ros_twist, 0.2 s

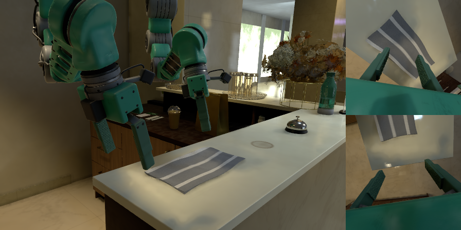R 384 -353 332, 3 32 -95, 99 -10 0, 104. L 399 -66 322, 30 -7 -95, 44 -88 20, 65. Base. Camera 734 -697 515, -56 80 -22, 81 58 2

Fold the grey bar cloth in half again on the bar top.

right_twist: {linear: {x: 0.000, y: 0.000, z: 0.000}, angular: {x: 0.00, y: 0.00, z: 0.00}}
right_gripper: {position: 0.104}
left_twist: {linear: {x: 0.031, y: -0.054, z: 0.011}, angular: {x: 0.22, y: 0.12, z: -0.61}}
left_gripper: {position: 0.065}
cmd_vel: {linear: {x: 0.000, y: 0.000}, angular: {z: 0.00}}
